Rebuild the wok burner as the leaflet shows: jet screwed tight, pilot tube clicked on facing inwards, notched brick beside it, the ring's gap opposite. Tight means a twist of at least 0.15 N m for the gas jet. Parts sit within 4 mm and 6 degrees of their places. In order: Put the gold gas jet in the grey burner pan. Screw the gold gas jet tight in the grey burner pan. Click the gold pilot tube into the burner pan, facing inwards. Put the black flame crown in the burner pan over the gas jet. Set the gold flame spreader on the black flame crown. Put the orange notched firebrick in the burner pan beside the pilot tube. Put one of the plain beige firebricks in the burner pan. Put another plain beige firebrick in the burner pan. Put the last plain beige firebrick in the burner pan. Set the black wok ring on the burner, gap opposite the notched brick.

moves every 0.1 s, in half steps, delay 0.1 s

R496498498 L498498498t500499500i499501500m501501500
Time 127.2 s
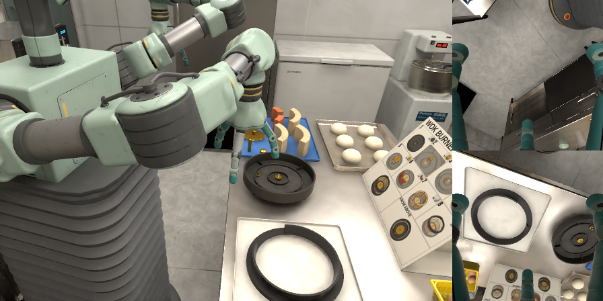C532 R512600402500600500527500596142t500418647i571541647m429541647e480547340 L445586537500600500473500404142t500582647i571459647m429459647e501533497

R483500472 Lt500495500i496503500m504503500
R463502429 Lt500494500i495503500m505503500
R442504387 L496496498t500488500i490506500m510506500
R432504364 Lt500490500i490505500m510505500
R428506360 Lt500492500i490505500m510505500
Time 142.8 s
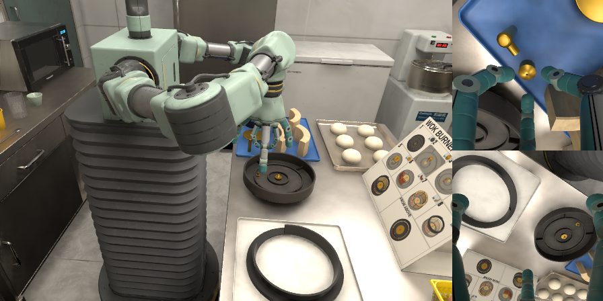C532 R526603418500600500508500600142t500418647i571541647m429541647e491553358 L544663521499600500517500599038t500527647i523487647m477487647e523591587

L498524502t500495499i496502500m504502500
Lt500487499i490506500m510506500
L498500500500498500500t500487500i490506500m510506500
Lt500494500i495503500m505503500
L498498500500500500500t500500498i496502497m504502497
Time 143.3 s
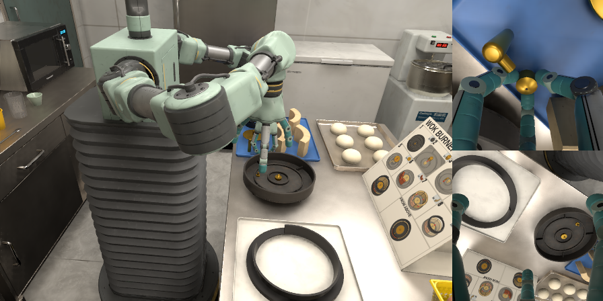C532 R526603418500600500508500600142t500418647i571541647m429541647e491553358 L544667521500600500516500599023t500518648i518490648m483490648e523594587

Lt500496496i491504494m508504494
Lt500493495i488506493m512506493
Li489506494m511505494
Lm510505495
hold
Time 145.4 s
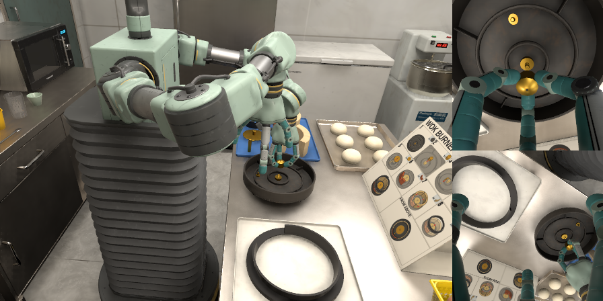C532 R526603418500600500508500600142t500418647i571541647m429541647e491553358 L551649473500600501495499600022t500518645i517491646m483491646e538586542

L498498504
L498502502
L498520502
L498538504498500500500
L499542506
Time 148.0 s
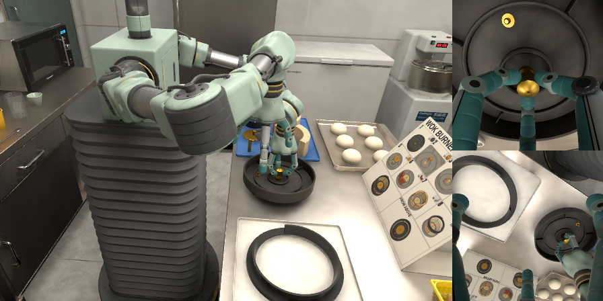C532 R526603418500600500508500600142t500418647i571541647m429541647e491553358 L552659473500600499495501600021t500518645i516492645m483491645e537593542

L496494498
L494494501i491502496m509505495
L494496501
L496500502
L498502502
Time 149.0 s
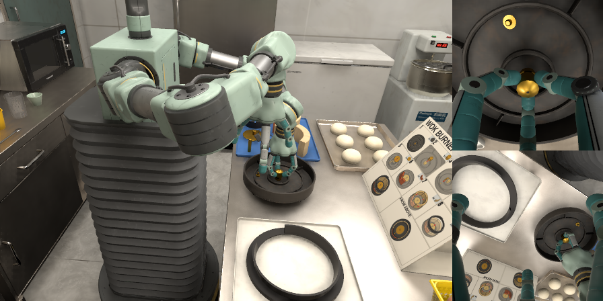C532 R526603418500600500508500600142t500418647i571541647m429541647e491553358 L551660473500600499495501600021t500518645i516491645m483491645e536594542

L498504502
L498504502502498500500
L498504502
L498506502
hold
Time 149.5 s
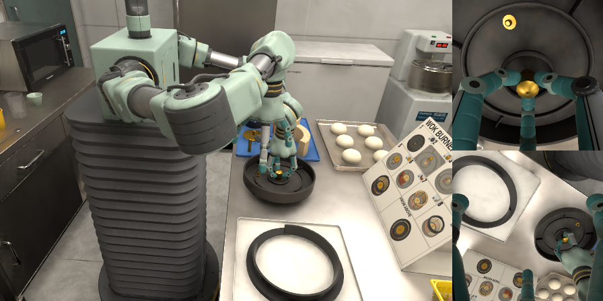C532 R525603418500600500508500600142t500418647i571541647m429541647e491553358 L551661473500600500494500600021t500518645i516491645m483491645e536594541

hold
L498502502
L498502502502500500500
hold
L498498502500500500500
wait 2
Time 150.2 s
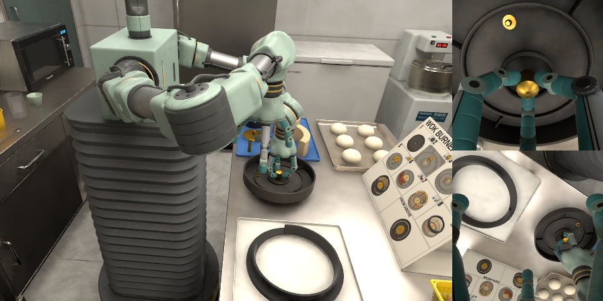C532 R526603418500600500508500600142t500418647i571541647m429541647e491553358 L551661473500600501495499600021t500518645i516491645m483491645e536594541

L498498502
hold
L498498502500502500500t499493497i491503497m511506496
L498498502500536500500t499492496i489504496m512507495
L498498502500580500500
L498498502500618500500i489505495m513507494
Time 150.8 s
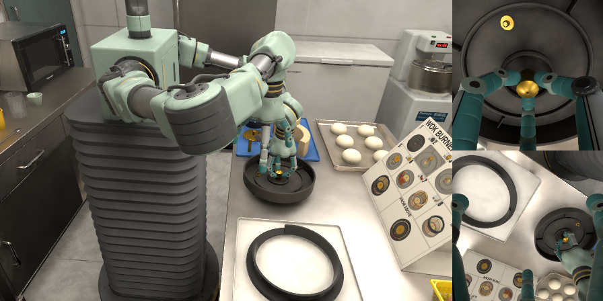C532 R526603418500600500508500600142t500418647i571541647m429541647e491553358 L551661473500600501511499599021t500517645i515491645m483491645e537592541

L498498502500636500500
L498498500500640500500
L498498500500640500500
L498498500500640500500
L498498500500640500500
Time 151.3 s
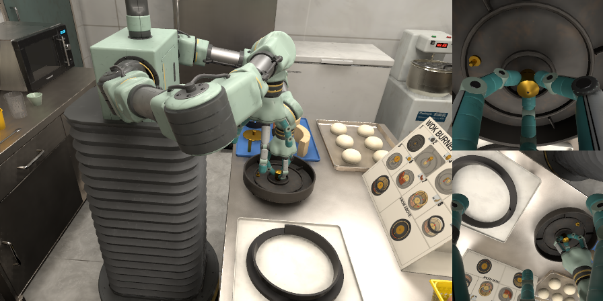C532 R526603418500600500508500600142t500418647i571541647m429541647e491553358 L551661473501600500589499546021t500518645i515491645m483492645e538585540

L498498500502640500500t499491496i490505495m513505494
L496498500502640500500
L496498500502642502500
L496498502500642502500
L496498502500642502500
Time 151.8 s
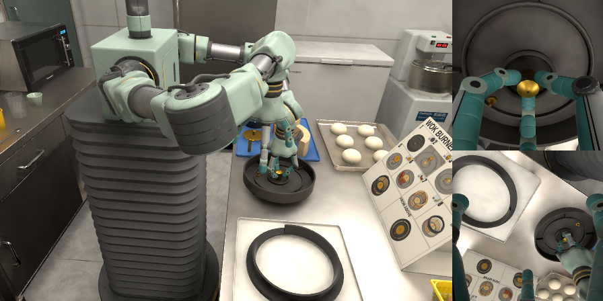C532 R526603418500600500508500600142t500418647i571541647m429541647e491553358 L552661473500600501586500449021t500518645i516492645m483492645e539578538

L496498502500640500500
L494498503500640500500
L494498503500640500500
L494498503500640502500
L494498503502640500500
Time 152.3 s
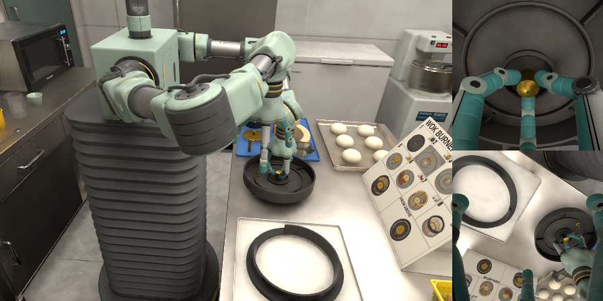C532 R526603418500600500508500600142t500418647i571541647m429541647e491553358 L551661473501600500503500400021t500518645i516492645m483491645e539572536

L496498504502640500500
L496498504500640500500
L496498504500642502500
L496498504500640502500
L496498504502640500500
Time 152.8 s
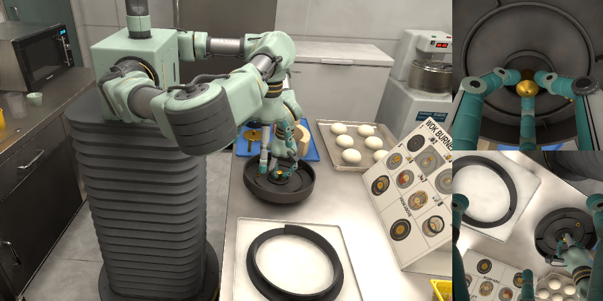C532 R526603418500600500508500600142t500418647i571541647m429541647e491553358 L551661473500600500417500445020t500517645i516491645m484491645e539568534

L496498504502640500500
L498498504502640500500t499492496m513506494
L498498504500642500500t499492496
L498498504500640500500t499492496
L498498504500638500500t499492497m513507494
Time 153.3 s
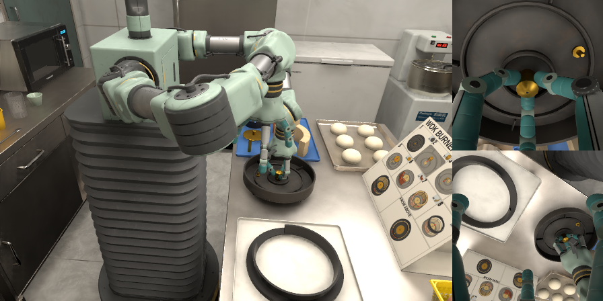C532 R526603418500600500508500600142t500418647i571541647m429541647e491553358 L551661473501600500409501541020t500517644i516491645m484491645e538565532

L498498504502604500500
L498498504502560500500
hold
L500498504500506500500
hold
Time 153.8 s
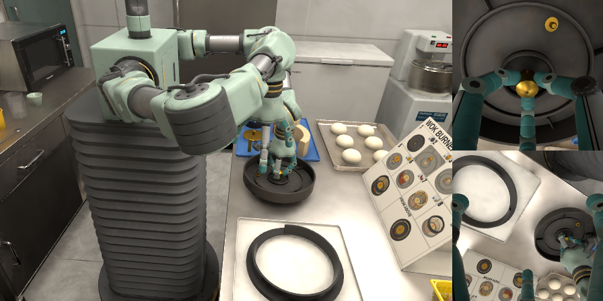C532 R526603418500600500508500600142t500418647i571541647m429541647e491553358 L551661473501600500437500577020t500517645i516491645m483491645e538564531

hold
hold
L498500502500496500500t499495497i493503497m508504496
L498500502500488500500t500499500i499501500m501501500
L498498502500450500500t500501500i501499500m499499500
L498498504500410500500t500502500i502499500m498499500
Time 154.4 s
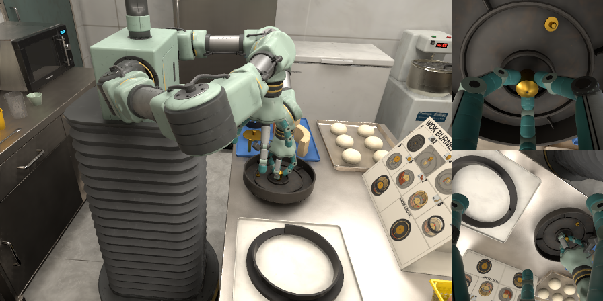C532 R526603418500600500508500600142t500418647i571541647m429541647e491553358 L551661473501600500435500576022t500518645i517491646m483490646e538564531

L498500504498376500500t500503500i502498500m497499500
L498498502498364500500
L498498500498362498500m499500500
L498496500500362498500
L498498502500362498500t500502500i501499500m500499500
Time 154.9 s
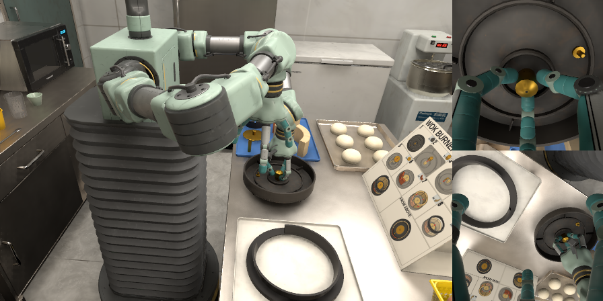C532 R526603418500600500508500600142t500418647i571541647m429541647e491553358 L551661473500600500400500499028t500521645i519489646m480489646e539567533

L496498502500360500500m499499500
L498498502500360500500t500503501i502499501
L498496502498360500500i502499501m498499501
L498496502498362498500t500502501
L496498502500362498500i501499500
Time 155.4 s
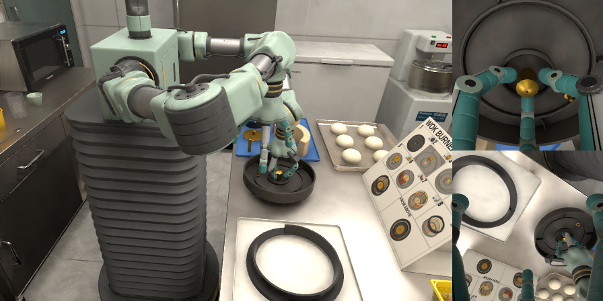C532 R526603418500600500508500600142t500418647i571541647m429541647e491553358 L551661473500600500447500415033t500524646i521488647m479488646e539570535

L496498500500362498500
L498498500500362500500
L498498502500360500500
L498498502500360500500e499536512
L498496502500360498500
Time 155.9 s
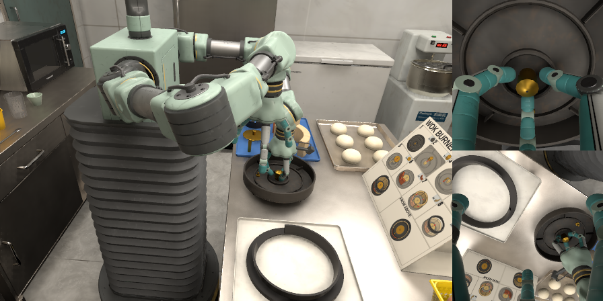C532 R526603418500600500508500600142t500418647i571541647m429541647e491553358 L551661473500600500542501409034t500525646i522487647m478488647e539575537

L498498502500362498500
L498498502500362498500
L498498502500362498500
L498498502498360498500
L496498502498362500500
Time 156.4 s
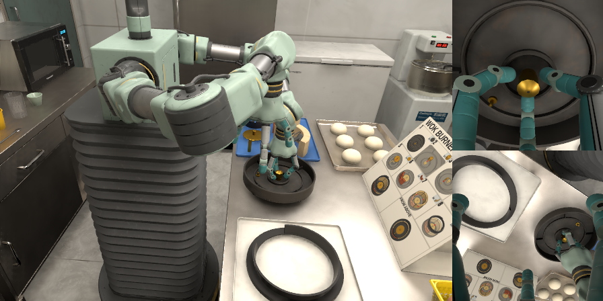C532 R526603418500600500508500600142t500418647i571541647m429541647e491553358 L551661473500600501599500486034t500525646i522487647m478488647e539581539

L496498502498362500500
L496498502500362500500
L498496502500360500500
L498498502500360500500
L498498502500360498500
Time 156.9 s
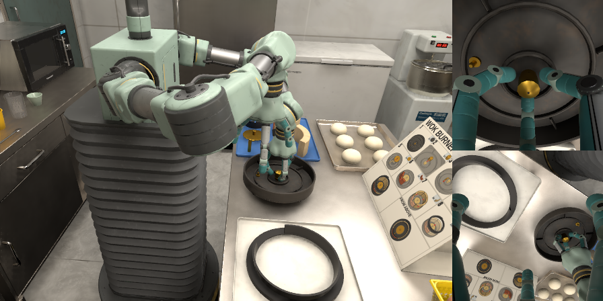C532 R526603418500600500508500600142t500418647i571541647m429541647e491553358 L551661473500600500565500576034t500525646i522487647m478488647e538588541

L498498502500362498500
L498498502500362498500
L498496502500370500500t500496500i496502500m504502500
L498498502500408500500t500489500i490506500m510506500
Lt500489500i490506500m511506500
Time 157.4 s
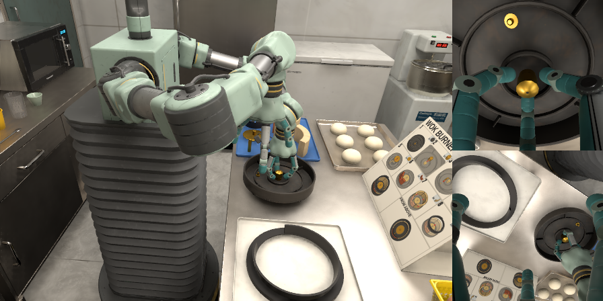C532 R526603418500600500508500600142t500418647i571541647m429541647e491553358 L551661473500600500473500596030t500523646i520488647m480488647e536596541

L498498500500490500500t500499500i498501499m503501499
L496498500500514500500t500498497i494503495m506504495
L496500500500554500500t500493495i488506492m511507492
L498498502500594500500t500490494i486507492m514508491
L498496502500624500500t500491496i488507494m514506493
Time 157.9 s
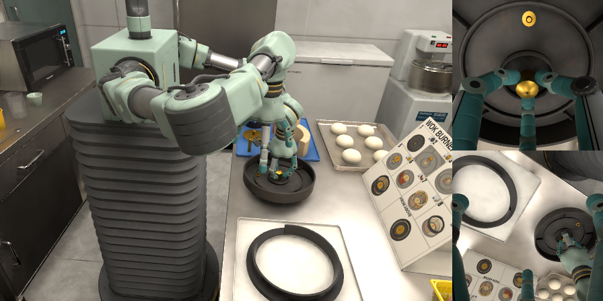C532 R526603418500600500508500600142t500418647i571541647m429541647e491553358 L551662473500600501476499597021t500518646i516491645m483492646e536594541

L496496502500636500500
L496494502500638500500m514505493
L496494502500640502500i489507494
L496496502500640502500
L496496502500640502500
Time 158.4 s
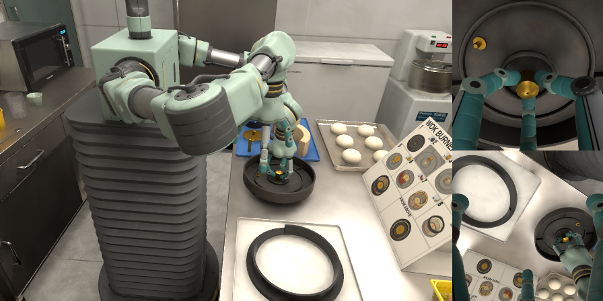C532 R526603418500600500508500600142t500418647i571541647m429541647e491553358 L551662473500600501567499575021t500518645i515491645m483492646e538587540

L496496502500638500500
L496496502500638500500
L496494502500638500500
L496496502500640500500
L496496502500640500500i489507494m515504494
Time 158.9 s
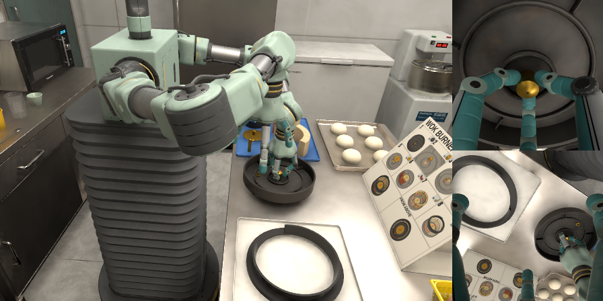C532 R526603418500600500508500600142t500418647i571541647m429541647e491553358 L551662473501600500599500485021t500518645i516491645m483492646e539580539

L496496502500640502500
L496496502502638502500
L496496504502638500500
L496496504500638500500
L498496504500640500500
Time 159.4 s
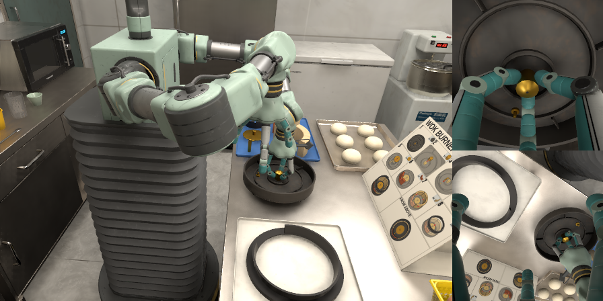C532 R526603418500600500508500600142t500418647i571541647m429541647e491553358 L551662473500600500541500409021t500518646i517492646m484492646e539574536

L498496504500640500500
L498496504500640500500
L498496504500638500500
L498496502500638500500
L498496502502638500500
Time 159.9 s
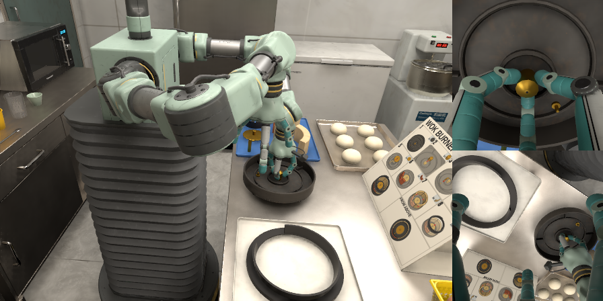C532 R526603418500600500508500600142t500418647i571541647m429541647e491553358 L551662473500600500445500416021t500518646i517492646m485491646e539570535

L498496502502640500500
L498496502502640500500
L498496502500640502500i487506494m512505494
L498496502500638502500
L498496502500638502500
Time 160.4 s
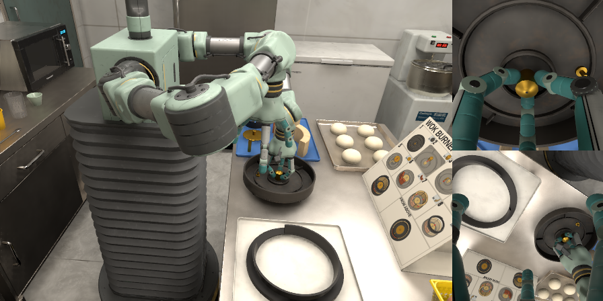C532 R526603418500600500508500600142t500418647i571541647m429541647e491553358 L551662473500600500400500501021t500518645i517491646m484491646e538567532

L498496502500638500500
L498496502500632500500
L498496502500596500500
hold
L496496502500518500500
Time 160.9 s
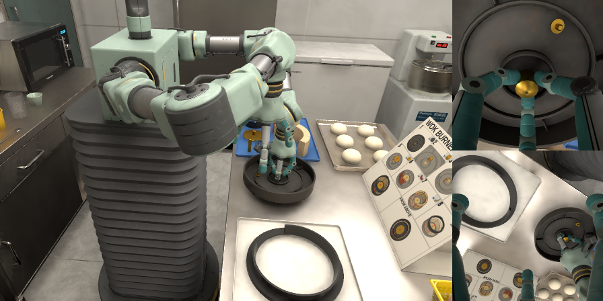C532 R526603418500600500508500600142t500418647i571541647m429541647e491553358 L551662473500600500437500578021t500518645i517491646m484491646e538565531

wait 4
L496494502
hold
hold
L496494502500498500500t500496498i494504497m507503497
L496494502500488500500t500501500i500501500m501500500
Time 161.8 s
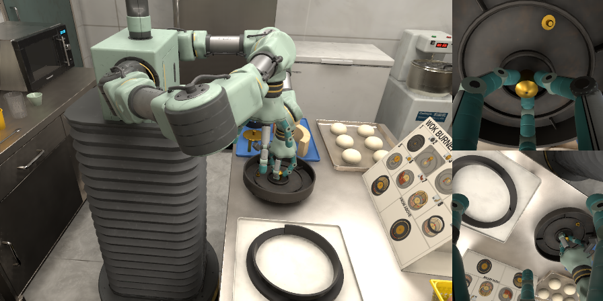C532 R526603418500600500508500600142t500418647i571541647m429541647e491553358 L551662473500600500440500580021t500518645i517491646m484491646e538565531

L496494502500452500500t500502500i501499500m499499500
L496494502500410498500t500503500i502499500m498499500
L496496502500378498500t500503500i503498500m497499500
L498498502500364498500m497499500
L498500502498360500500
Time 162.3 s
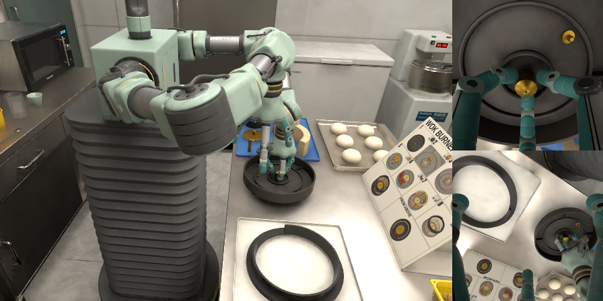C532 R525603418500600500508500600142t500418647i571541647m429541647e491553358 L551661473501600501409500542028t500521646i520489646m481489647e538565532

L498498502498360500500t500501500
L498498504498360498500t500502501i501499500m499499500
L498496502500360498500t500503501m499499500
L498498502500360498500i501499500
L498498502500360500500
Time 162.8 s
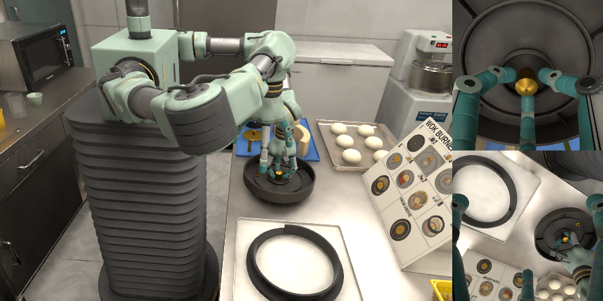C532 R526603418500600500508500600142t500418647i571541647m429541647e491553358 L551661473500600500422501437033t500525646i521488646m479488647e539568534

L498498502498360500500
L498498502498360500500
L496498502500360498500
L498496502500360498500
L498496502500360498500
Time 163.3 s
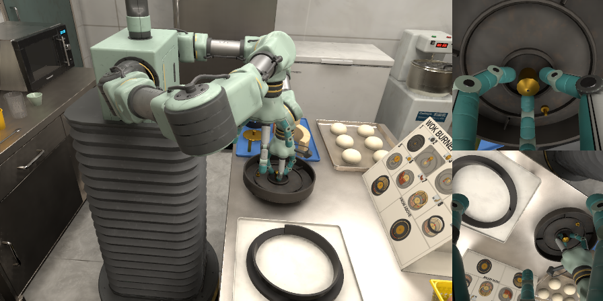C532 R526603418500600500508500600142t500418647i571541647m429541647e491553358 L551661473500600500511500401034t500525647i522487646m478488647e539572536

L498498502500360500500
L496498502500360500500
L498498502500360500500
L498498500500360498500
L498498502500360498500
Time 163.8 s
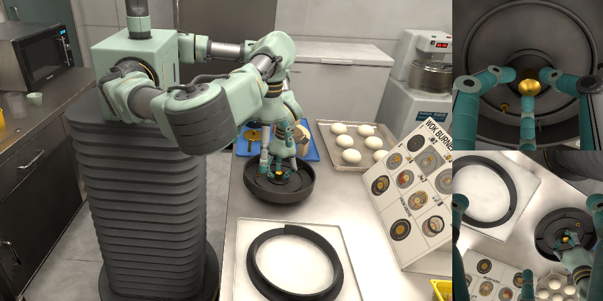C532 R526603418500600500508500600142t500418647i571541647m429541647e491553358 L551661473500600500590500456034t500525647i522487646m478488647e539577538

L496498502500360498500
L496498502498360498500
L498498502498360498500
L498498502498360500500
L498496502500360500500
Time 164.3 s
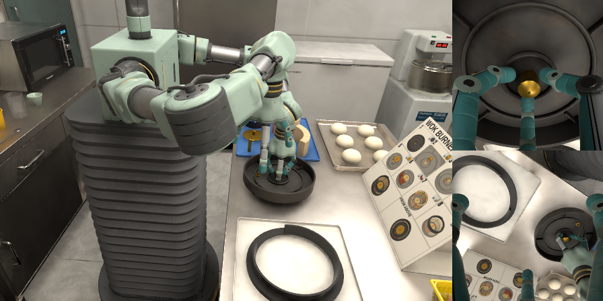C532 R526603418500600500508500600142t500418647i571541647m429541647e491553358 L551661473501600500585500553034t500525647i522487646m478488647e538584540

L498498502500360500500
L498498500500360500500
L498498502500360500500e490546503
L498498502500360500500
L498496502500368498500t500496500i497502500m504502500
